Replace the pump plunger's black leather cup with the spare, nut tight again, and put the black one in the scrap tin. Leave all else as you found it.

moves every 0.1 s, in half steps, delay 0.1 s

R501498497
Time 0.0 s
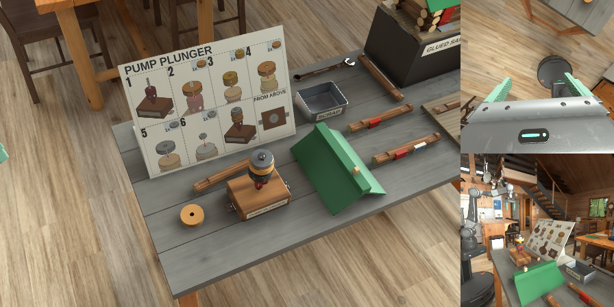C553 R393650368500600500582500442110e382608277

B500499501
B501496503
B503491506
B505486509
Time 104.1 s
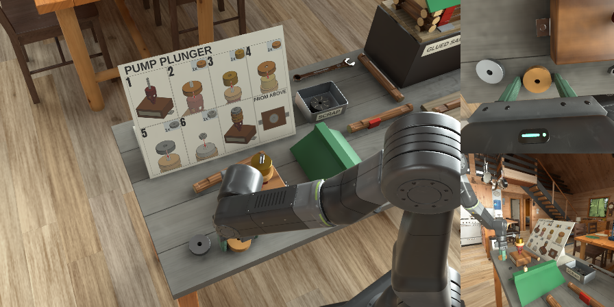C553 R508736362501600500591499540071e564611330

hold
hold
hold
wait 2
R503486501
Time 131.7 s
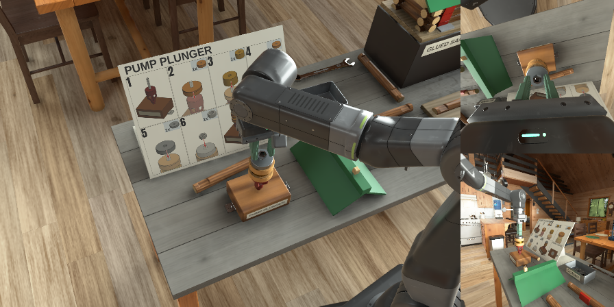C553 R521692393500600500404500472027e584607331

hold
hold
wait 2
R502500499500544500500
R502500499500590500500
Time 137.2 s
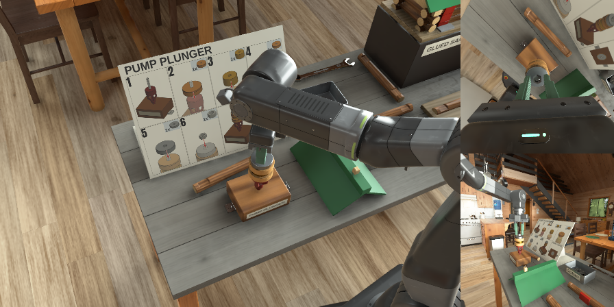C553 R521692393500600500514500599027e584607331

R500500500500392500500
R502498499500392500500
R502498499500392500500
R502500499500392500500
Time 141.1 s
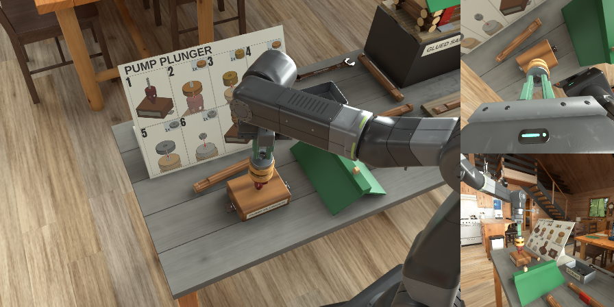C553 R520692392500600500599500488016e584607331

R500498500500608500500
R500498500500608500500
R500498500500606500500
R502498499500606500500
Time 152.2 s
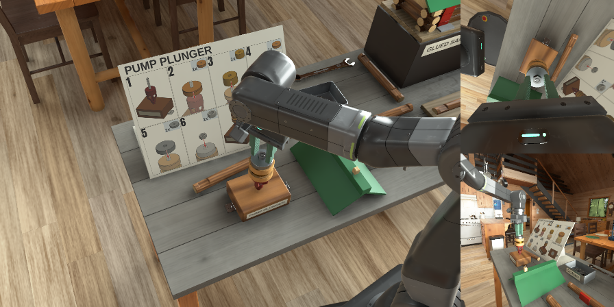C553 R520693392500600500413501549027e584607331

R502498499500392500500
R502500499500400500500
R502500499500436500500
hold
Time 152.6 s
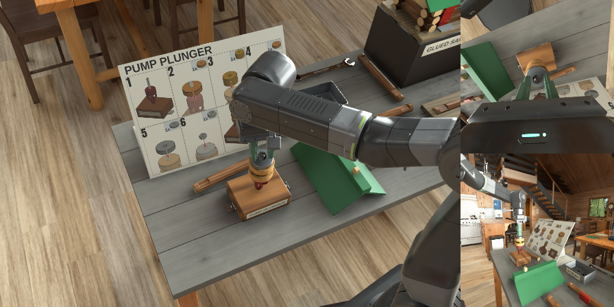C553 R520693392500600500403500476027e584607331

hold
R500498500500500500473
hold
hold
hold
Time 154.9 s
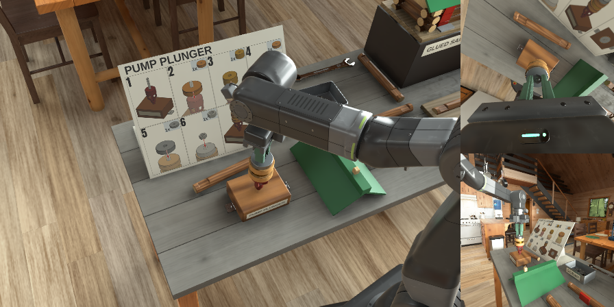C553 R521693392500600500555500583016e584607331

R500500500500608500500
R500500500500608500500
R500500500500608500500
R500500500500608500500
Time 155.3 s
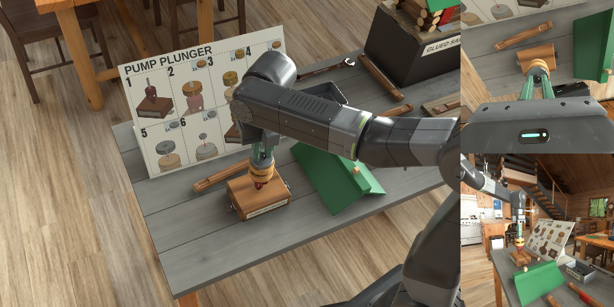C553 R521693392500600500598500518016e584607331

R500500500500608500500
R500500500500608500500
R500500500500608500500
R500500500502608499500
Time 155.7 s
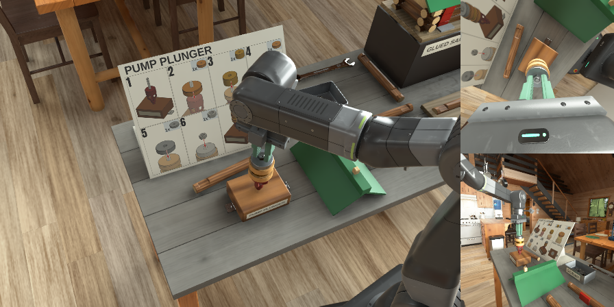C553 R520693392500600500581500441016e584607331

R500500500500608500500
R502500499500608500500
R502500499500608500500
R502500499500600500515
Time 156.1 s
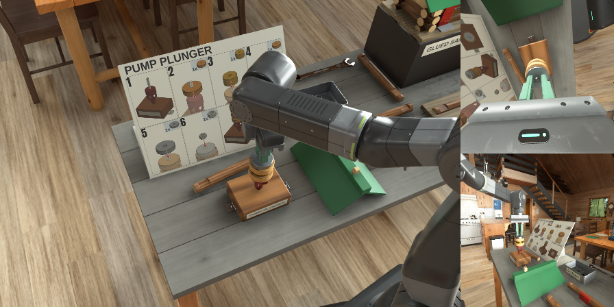C553 R520693392500600500514500401016e584607331

R502500499500562500511
R502500499500522500500
R502500499500504500500
hold
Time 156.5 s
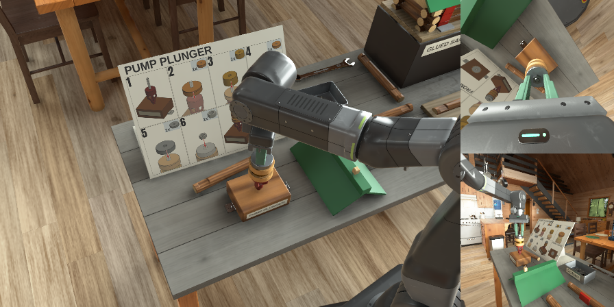C553 R520693392500600500476500403031e584607331

hold
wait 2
R500498500500456500500
R500498500500410500500
R502500499500392500500
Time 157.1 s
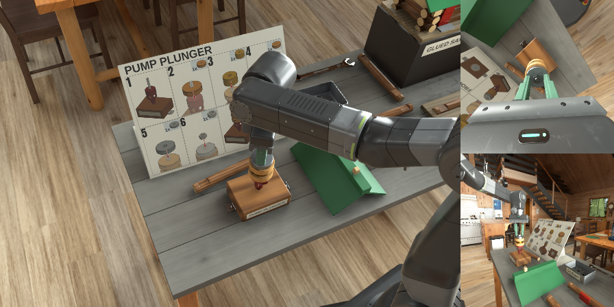C553 R520693393500600500498500400027e584607331

R502500499500392500500
R502498499500392500500
R502498499500392500500
R502500499500392500500
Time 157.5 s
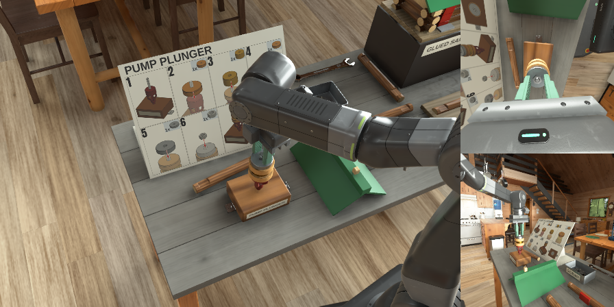C553 R520693392500600500563500422027e584607331

R500500500500392500500
R500498500500392500500
R502498499500392500500
R502500499500392500500
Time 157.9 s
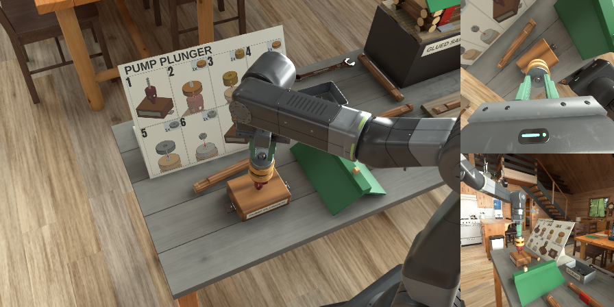C553 R520693393500600500600500492027e584607331

R502500499500392500500
R502500499500392500500
R502498499500392500500
R502498499500394500500
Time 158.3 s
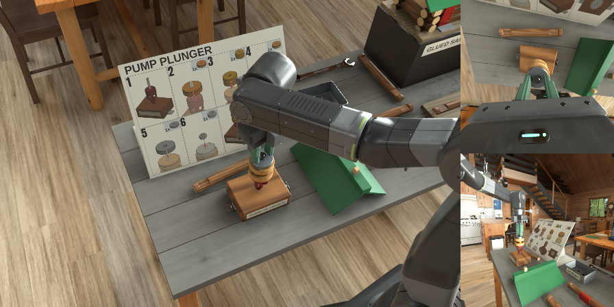C553 R520693392500600500575500566027e584607331

R500500500500394500500
R500500500500392500500
R502500499500392500500
R502498499500392500500
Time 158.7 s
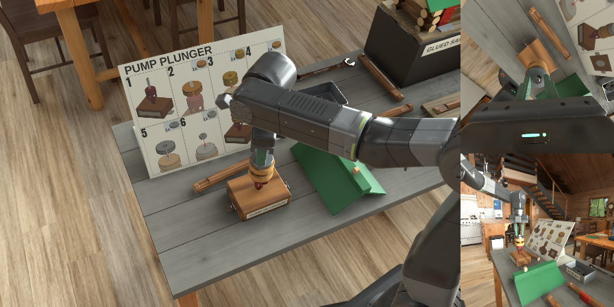C553 R520693392500600500504500600027e584607331

R502498499500392500500
R503500501500392500500
R503500501500392500500
R500498500500392500500
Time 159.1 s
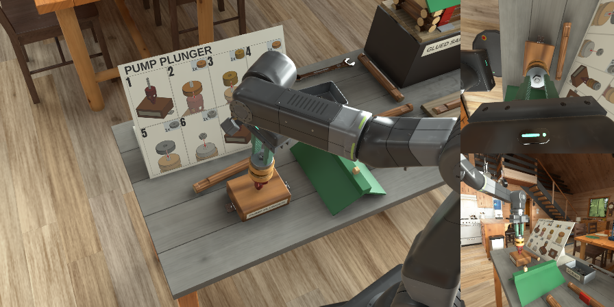C553 R521693393500600500431500572027e584607331

R499498498500392500500
R502500499500392500500
R502500499500400500500
R502498499501436502500
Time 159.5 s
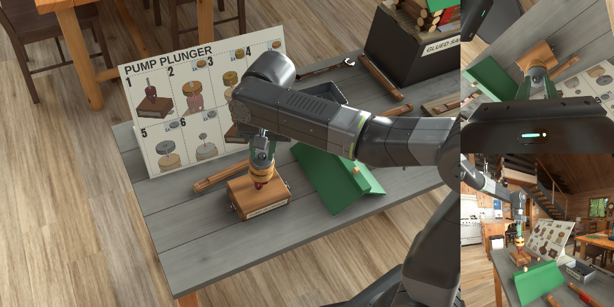C553 R520693393500600500400500500027e583607331

hold
hold
R502500499500500500473
hold
hold
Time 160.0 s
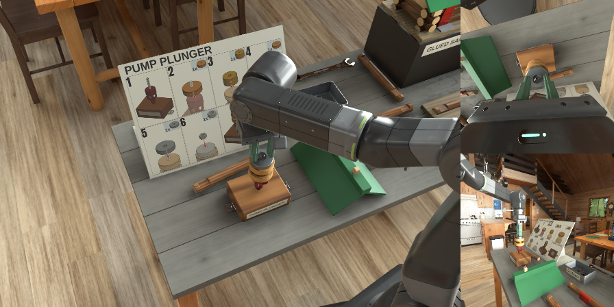C553 R520693392500600500404500472027e584607331

hold
hold
hold
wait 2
R500500500500544500500
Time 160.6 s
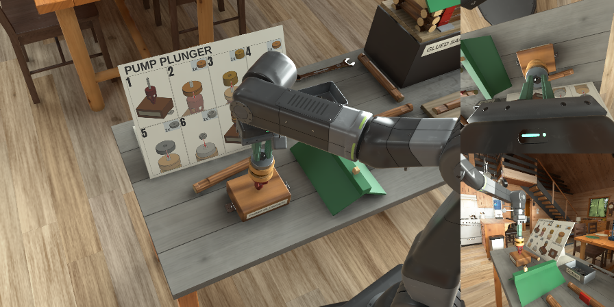C553 R521693392500600500404500472016e584607331

R500500500500586500500
R500500500500602500500
R500500500500604500500
R500500500500604500500
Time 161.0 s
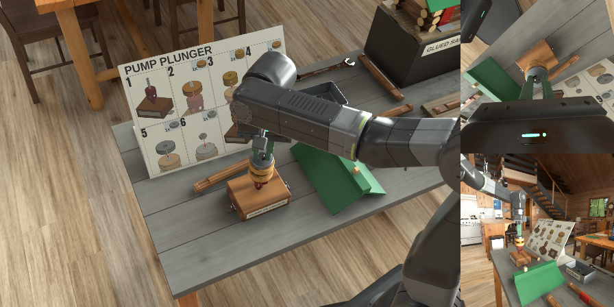C553 R520693392500600500402500522016e584607331

R500500500500604500500
R500500500500604500500
R502500499500602500500
R502500499500602500500
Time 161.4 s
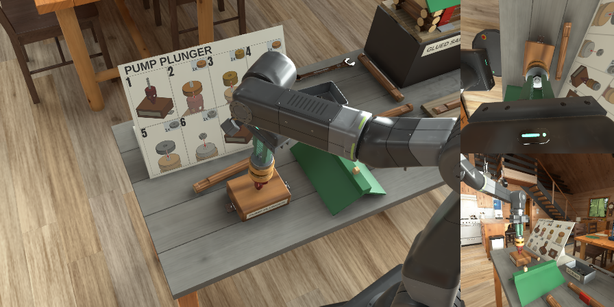C553 R520693392500600500446500584016e584607331

R502500499500604500500
R502500499500604500500
R502500499500604500500
R502500499500604500500
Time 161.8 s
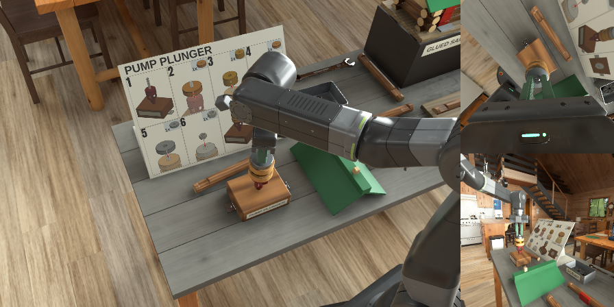C553 R520693392500600500520500598016e584607331

R502500499500604500500
R502500499500604500500
R502500499500604500500
R502500499500602500500
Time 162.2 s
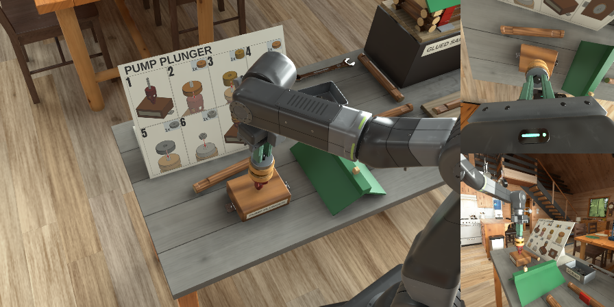C553 R520693393500600500583500556016e584607331

R502500499500602500500
R502500499500604500500
R500500500500604500500
R500500500500604500500
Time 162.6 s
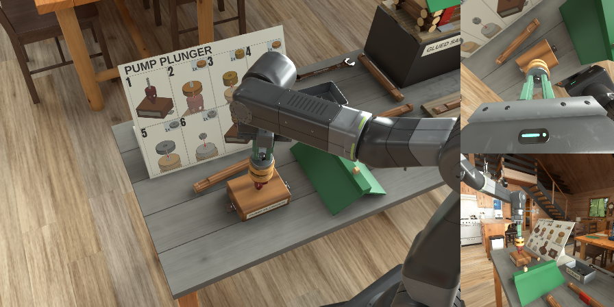C553 R521693393500600500599500483016e584607331

R500500500500604500500
R500500500500604500500
R500500500500604500500
R500500500500604500500
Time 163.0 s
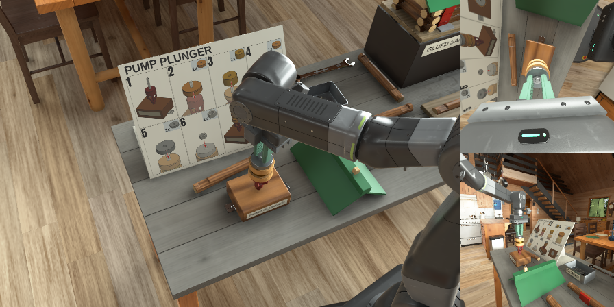C553 R521693393500600500558500419016e584607331

R500500500500598500500
R500500500500576500500
R500500500500552500500
R500500500500534500500
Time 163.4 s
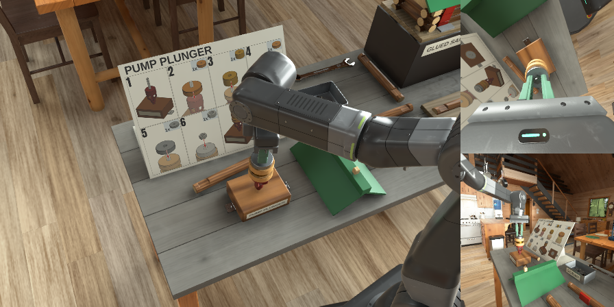C553 R521693392500600499495499400016e583607331

R502500499502524499500
R502500499502514499500
hold
hold
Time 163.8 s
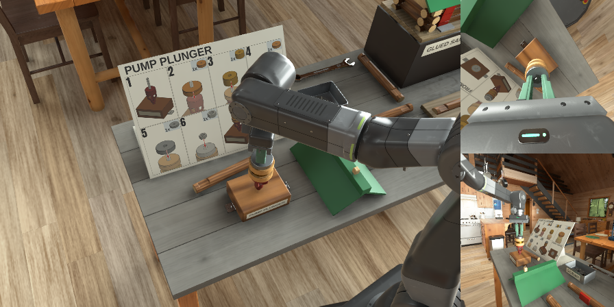C553 R520693393501600500477500403017e583607331

R502500499500504500533
hold
hold
hold
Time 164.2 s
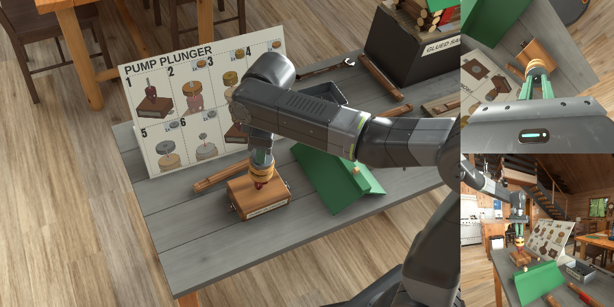C553 R520693393501600500476500403017e583607331

hold
hold
R502496499
R502486499
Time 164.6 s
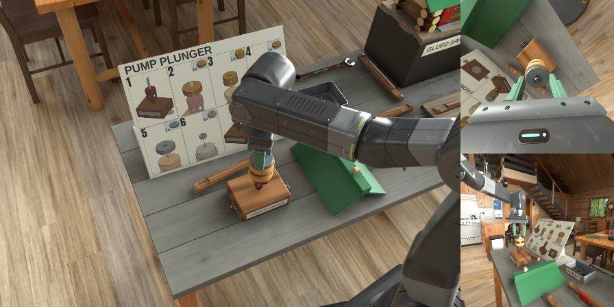C553 R520693392501600500476500403050e583607331

R502472499
R504446498500496500500
R510424493500492500500
R521414480501484502500
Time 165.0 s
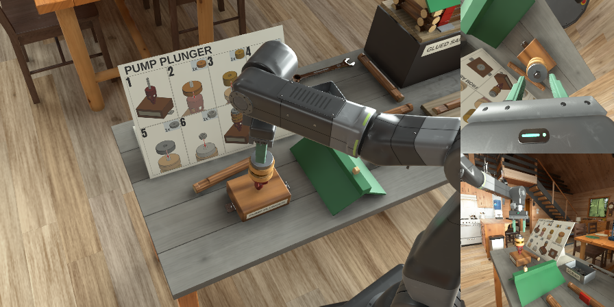C553 R521685392501600500478500403050e585606330

R533416467498474501500
R541428461500466500500
R542446460500464500500
R541458461499466498500
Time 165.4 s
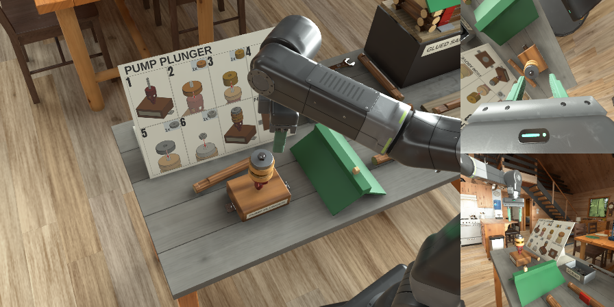C553 R528668385500600501498501400050e594605324

R536464465499470498500
R526474475500478500500
R516486487498486501500
R506494495
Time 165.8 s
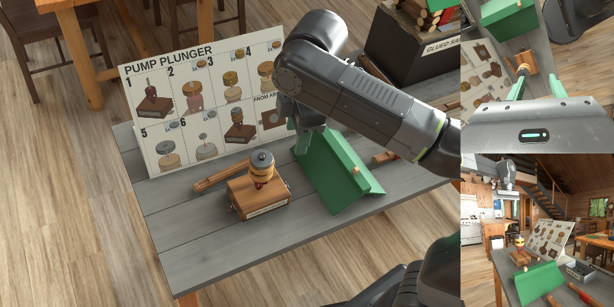C553 R534662379500600501517501402050e603605318

R502498499499498498500
hold
hold
hold
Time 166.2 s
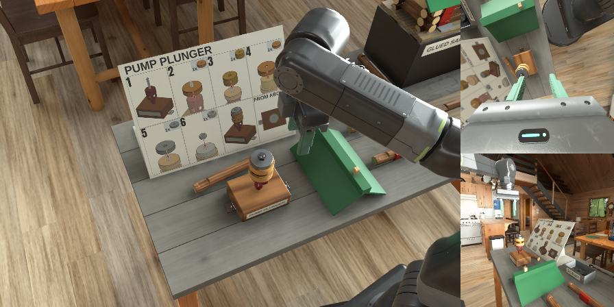C553 R535661379500600500519500402050e604605318

hold
hold
hold
hold
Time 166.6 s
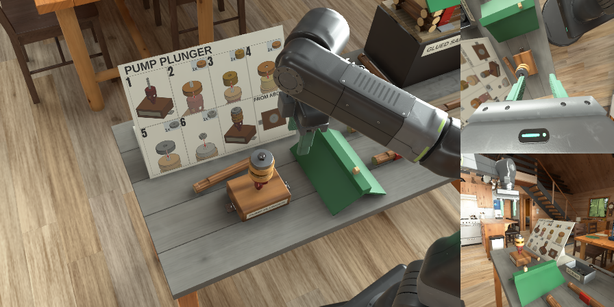C553 R535661379500600500519500402050e604605318

hold
hold
hold
hold
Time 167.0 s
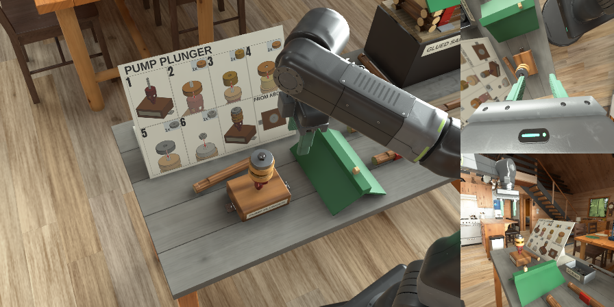C553 R535661379500600500519500402050e604605318

done
